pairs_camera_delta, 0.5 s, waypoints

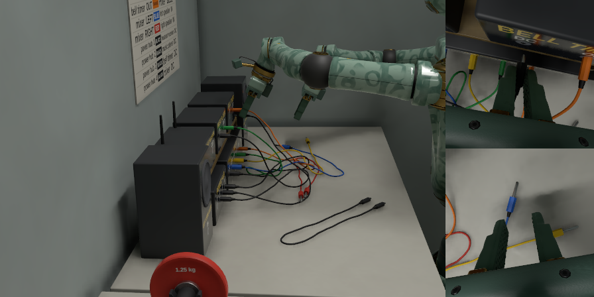R 248 -112 2034, -40 86 33, 14 -30 94, 30. L 63 -108 1874, -41 85 33, 14 -30 94, 11. Base. Camera 622, -4 -95 -30

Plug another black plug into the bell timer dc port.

R: position x=+0 y=+0 z=+0 | L: position x=-2 y=+1 z=-1 rotation rx=+0.1 ry=-0.2 rz=+0.2 grip=-11 | base forward=+0 left=+0 turn_left=+0.0
